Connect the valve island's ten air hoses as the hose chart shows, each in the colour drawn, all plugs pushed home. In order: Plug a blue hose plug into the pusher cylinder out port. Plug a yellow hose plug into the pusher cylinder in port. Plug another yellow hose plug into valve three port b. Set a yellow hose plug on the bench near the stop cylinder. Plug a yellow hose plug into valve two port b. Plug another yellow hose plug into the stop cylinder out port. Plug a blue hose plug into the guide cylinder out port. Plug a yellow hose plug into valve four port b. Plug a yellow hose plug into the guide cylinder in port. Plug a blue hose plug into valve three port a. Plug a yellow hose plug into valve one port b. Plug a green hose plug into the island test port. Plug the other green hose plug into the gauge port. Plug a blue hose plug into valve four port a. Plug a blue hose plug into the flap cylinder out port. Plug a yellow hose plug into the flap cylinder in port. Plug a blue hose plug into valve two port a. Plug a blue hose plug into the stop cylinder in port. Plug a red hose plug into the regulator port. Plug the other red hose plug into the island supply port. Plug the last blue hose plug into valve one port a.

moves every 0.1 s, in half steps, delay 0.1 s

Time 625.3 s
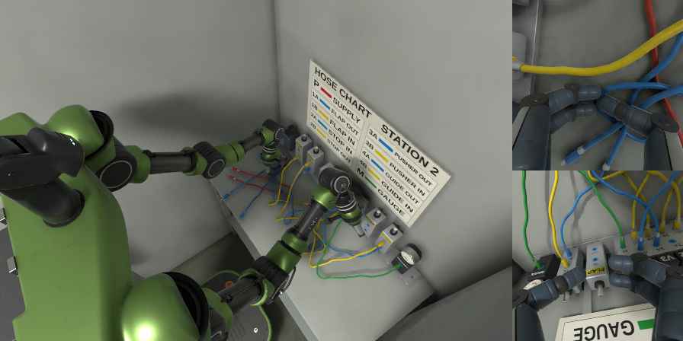C558 R551769359521597513461496592024t500479630i512520630m488520631e478738304 L490820448529596501429522433000t500507631i512495632m488493632e430729403

hold
L500494496502500498500t500491494
L500490498506500497500
L500482498509498495500
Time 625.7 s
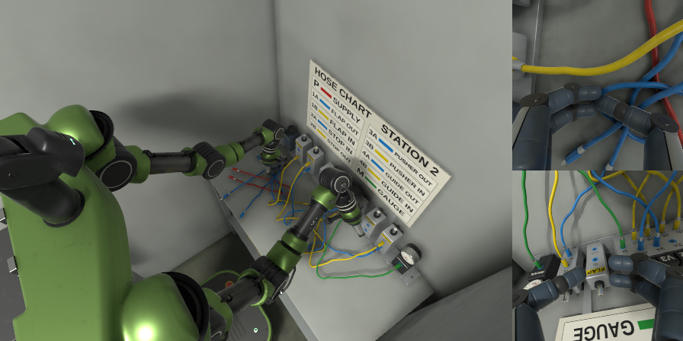C558 R551769359521597513461496592024t500479630i512520630m488520631e478738304 L490820448530595501429523433000t500507630i512495632m488494632e430729402

L500476498513498492500
L500474496515498490500
L500472496515498490500
L500474498515498490500
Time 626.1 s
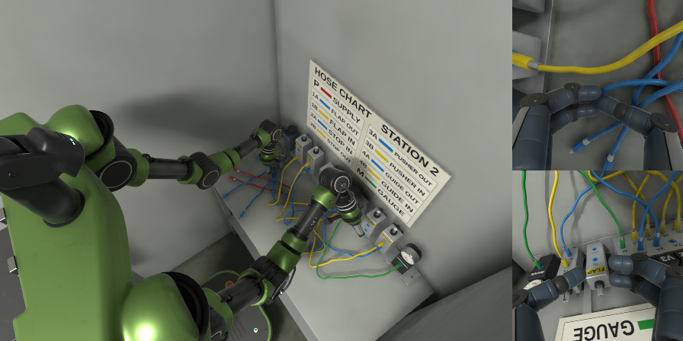C558 R551769359521597513461496592024t500479630i512520630m488520631e478738304 L490816448534594509431532435000t500507630i512495632m488494632e424735396

L500478498511498493500
L500486498509498495500
L500490498505498495500
hold
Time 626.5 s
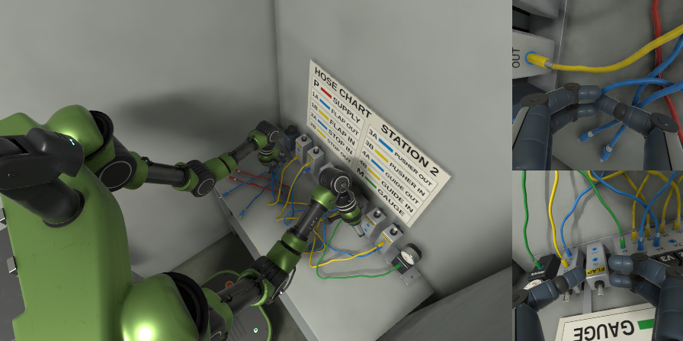C558 R551769359521597513461496592024t500479630i512520630m488520631e478738304 L491813448538591516433539436000t500507630i512495632m488494632e420739391

hold
L498498498
hold
hold
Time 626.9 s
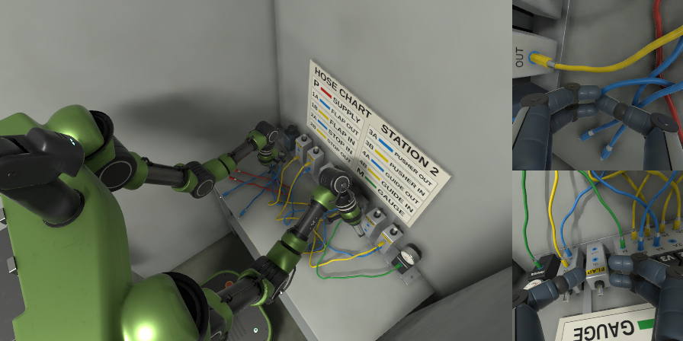C558 R551769359521597513461496592024t500479630i512520630m488520631e478738304 L491813448539591517434540436000t500507630i512495632m488494632e419740391

L500490498504500498500
L500482498505500495500
L498468496511500491500
L498458496512500486500
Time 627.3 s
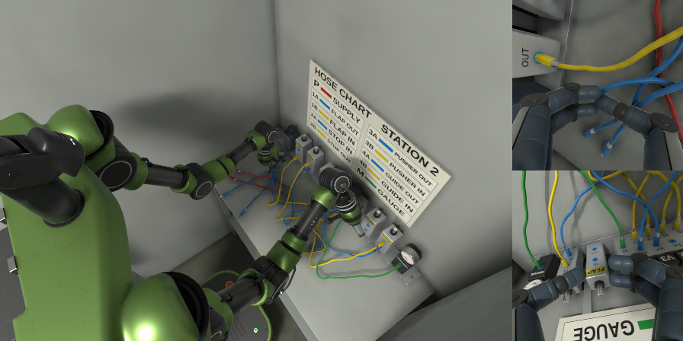C558 R551769359521597513461496592024t500479630i512520630m488520631e478738304 L491811448541589518435543437000t500506630i512495632m488494632e418741390

L498454496514502486500
L500454498514502486500
L500456498514502486500
L498454498512500484500
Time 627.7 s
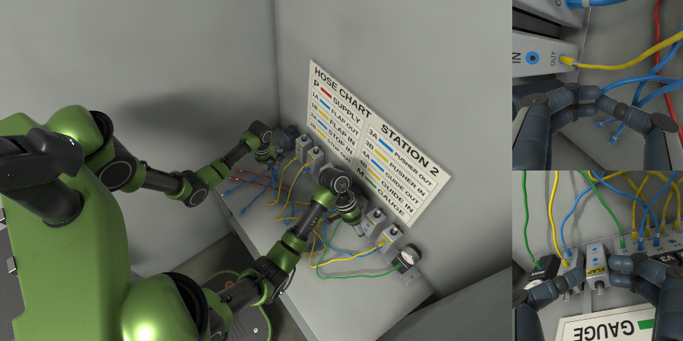C558 R551769359521597513461496592024t500479630i512520630m488520631e478738304 L491803448548584526438553442000t500506630i512495632m488494632e413744384

L498452498512500486500
L498452498512500486500
L500452496513500488500
L500452496513500488500
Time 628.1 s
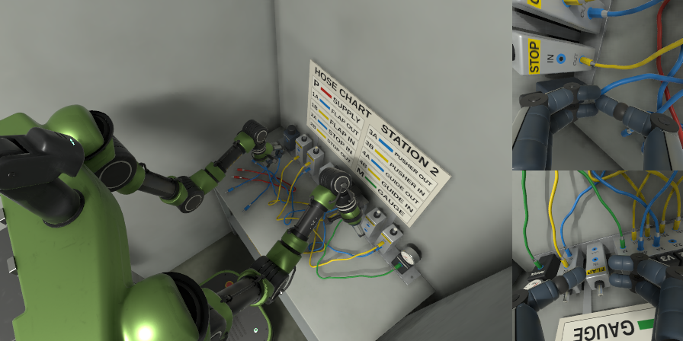C558 R551769359521597513461496592024t500479630i512520630m488520631e478738304 L491795448555577532443563447000t500506630i512495632m488494632e408747380

L500452496513502488500
L498452498513502488500
L498452498511500489500
L498454498511500489500
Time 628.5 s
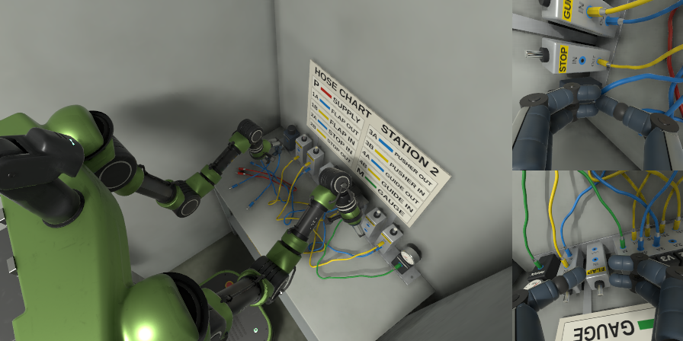C558 R551769359521597513461496592024t500479630i512520630m488520631e478738304 L491786448561570537448571452000t500506630i512495632m488494632e405748377

L498454498511500489500
L498454496511500491500
L500452496511500491500
L499452494509500491500
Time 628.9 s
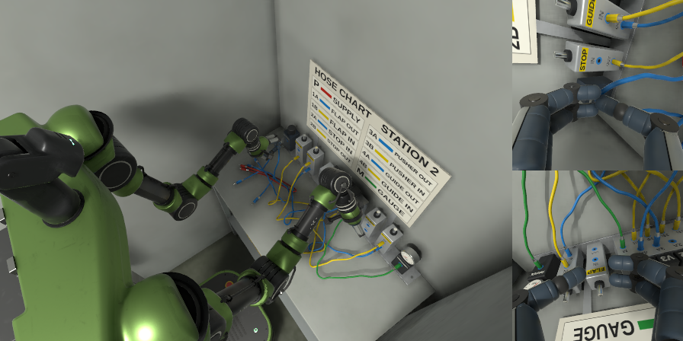C558 R551769359521597513461496592024t500479630i512520630m488520631e478738304 L491778448565564541453577457000t500506630i512495632m488494632e402749375

L499456494509502493500
L499464494507502495500
L500474496505500495500
L500482498
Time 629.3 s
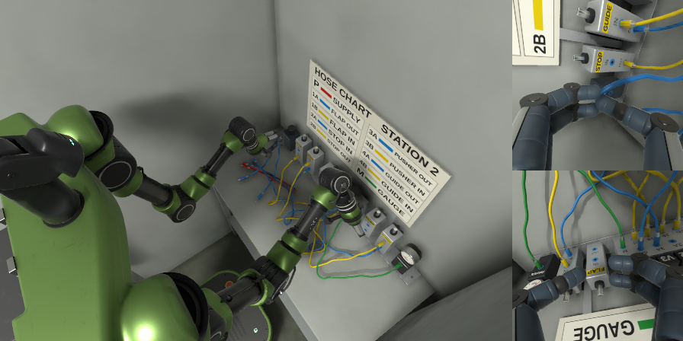C558 R551769359521597513461496592024t500479630i512520630m488520631e478738304 L491770448568559544456581461000t500506630i512495632m488494632e401750373

L500490498502500498500
hold
hold
hold
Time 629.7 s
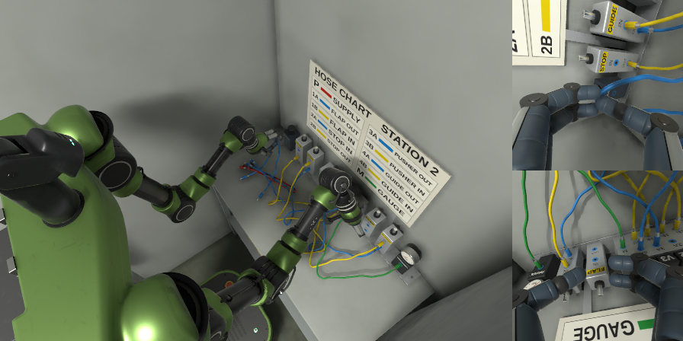C558 R551769359521597513461496592024t500479630i512520630m488520631e478738304 L491769448569557545457582462000t500506630i512495632m488494632e401750373

hold
hold
hold
L498490498502500498500
L500480500503500496500
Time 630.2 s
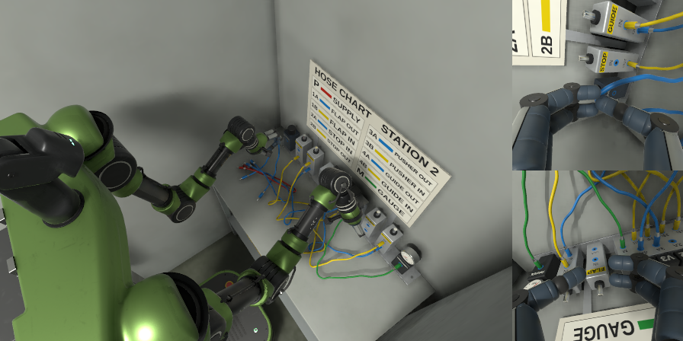C558 R551769359521597513461496592024t500479630i512520630m488520631e478738304 L491769448569557545457582462000t500506630i512495632m488494632e401750373

L500468500505500493500
L500460500507500491500
L500456498507500491500
L502452498509502491500
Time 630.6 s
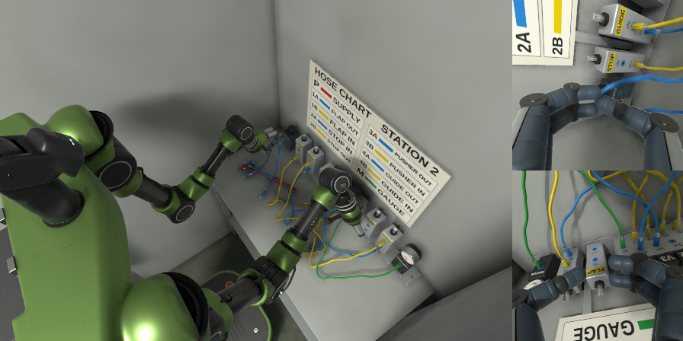C558 R551769359521597513461496592024t500479630i512520630m488520631e478738304 L491763448571553546460585465000t500506630i512495632m488494632e400750372

L500452498509502491500
L500452498509502489500
L500452496509500489500
L500450496509500491500
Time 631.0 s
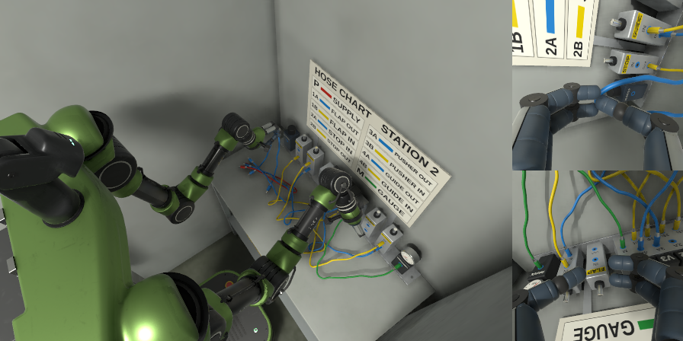C558 R551769359521597513461496592024t500479630i512520630m488520631e478738304 L491756448574547548465588469000t500506630i512495632m488494632e400750372

L500450496509500491500
L500450498509502491500
L500450498507502491500
L500450498507502493500
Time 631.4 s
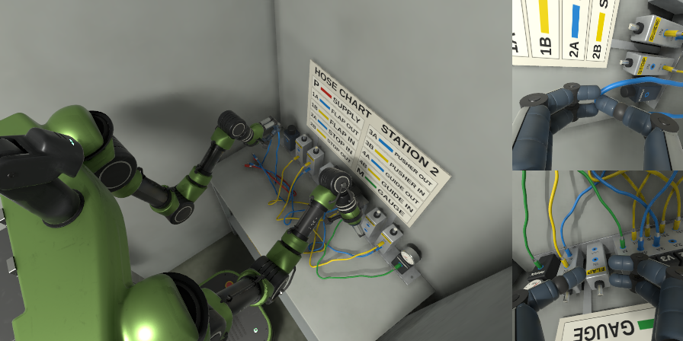C558 R551769359521597513461496592024t500479630i512520630m488520631e478738304 L492747448577540550470592474000t500506630i512495632m488494632e400750372

L500452498507500493500
L500452498509500493500
L500454498509500493500
L500452498509502493500
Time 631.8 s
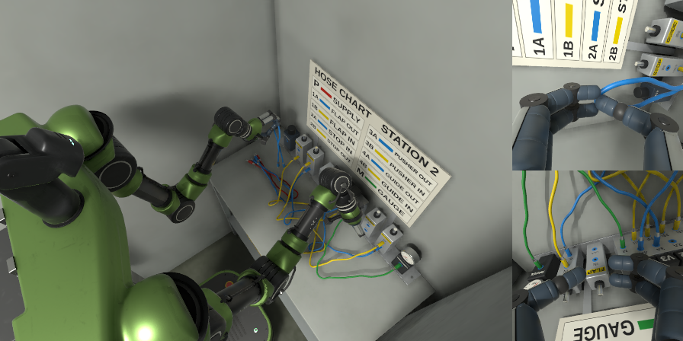C558 R551769359521597513461496592024t500479630i512520630m488520631e478738304 L492738448579534551474594478000t500506630i512495632m488494632e400750373

L498452498509502493500
L498452498507502495500
L498458498507500495500
L500462498505500495500
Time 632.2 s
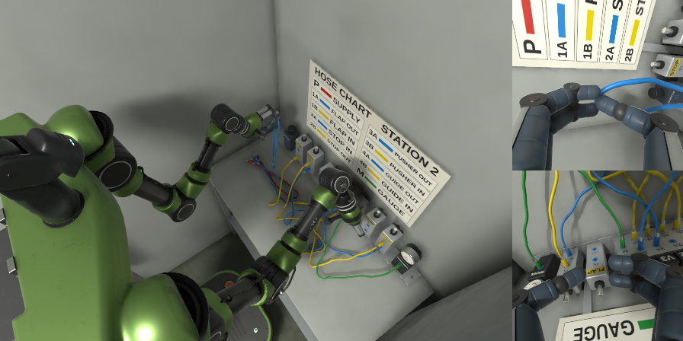C558 R551769359521597513461496592024t500479630i512520630m488520631e478738304 L492730448581528552478596484000t500506630i512495632m488494632e402750374

L500470498506500497500
L500478498
hold
hold
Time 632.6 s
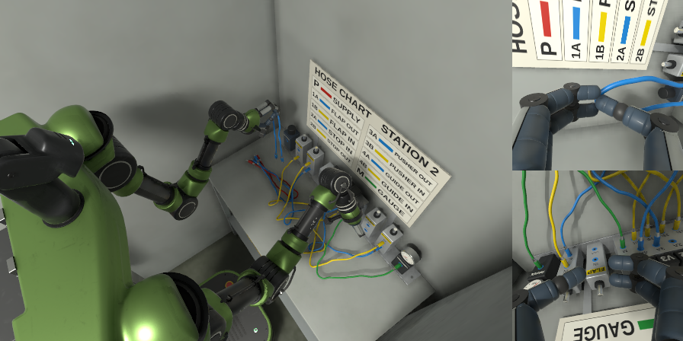C558 R551769359521597513461496592024t500479630i512520630m488520631e478738304 L492724448581524553479597487000t500506630i512495632m488494632e403749375

hold
hold
hold
hold
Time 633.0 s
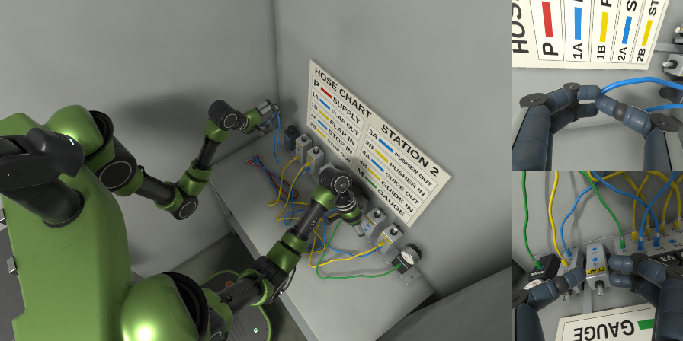C558 R551769359521597513461496592024t500479630i512520630m488520631e478738304 L492724448581524553479597487000t500506630i512495632m488494632e403749375

hold
hold
hold
hold
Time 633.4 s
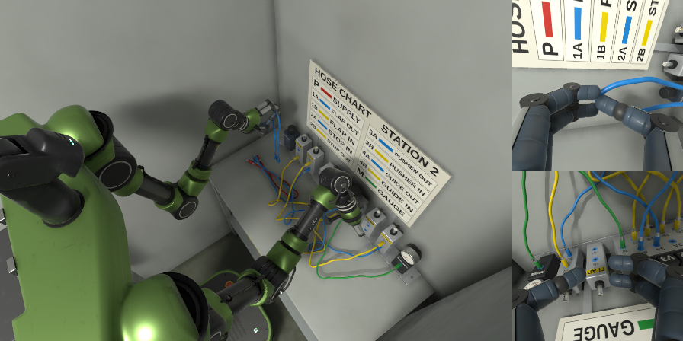C558 R551769359521597513461496592024t500479630i512520630m488520631e478738304 L492724448581524553479597487000t500506630i512495632m488494632e403749375

hold
hold
hold
hold
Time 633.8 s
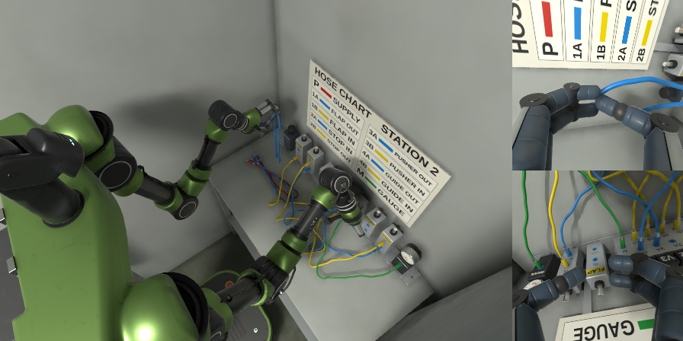C558 R551769359521597513461496592024t500479630i512520630m488520631e478738304 L492724448581524553479597487000t500506630i512495632m488494632e403749375

hold
hold
hold
hold
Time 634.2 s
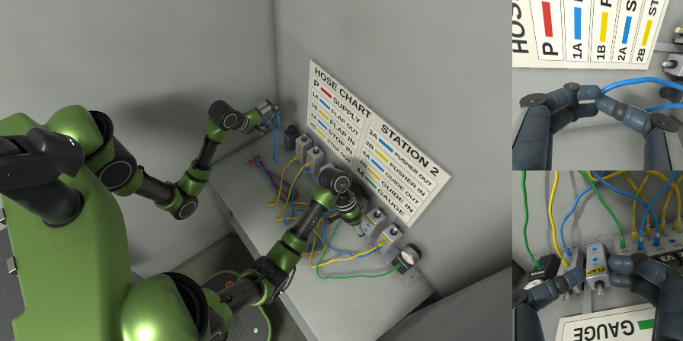C558 R551769359521597513461496592024t500479630i512520630m488520631e478738304 L492724448581524553479597487000t500506630i512495632m488494632e403749375

hold
hold
hold
hold
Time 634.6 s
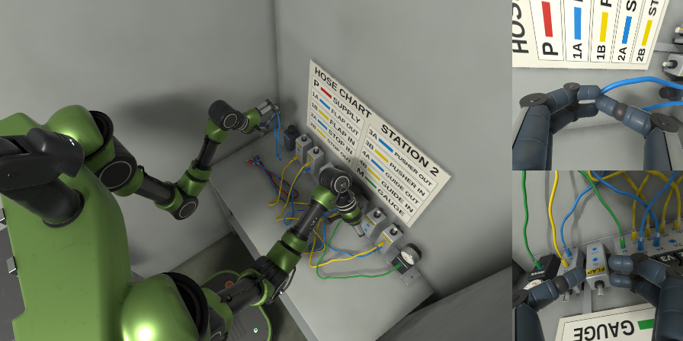C558 R551769359521597513461496592024t500479630i512520630m488520631e478738304 L492724448581524553479597487000t500506630i512495632m488494632e403749375

hold
hold
hold
hold
